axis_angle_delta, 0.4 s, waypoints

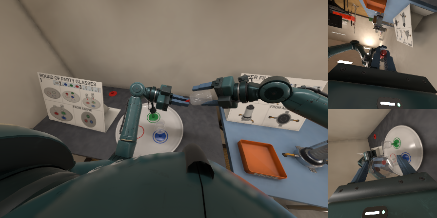R 456 -50 302, 28 80 -53, 5 -57 -82, 78. L 446 1 265, 8 -98 -17, 100 8 0, 13. Base. Camera 105 18 601, 64 15 -76, 23 -97 0

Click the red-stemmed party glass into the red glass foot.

right position: 0.0 0.0 0.0; rotation: -0.73 -0.10 0.68 0.9; gripper: 4.5
left position: 0.0 0.0 0.0; gripper: 0.0
base: -0.1 0.0 0.0
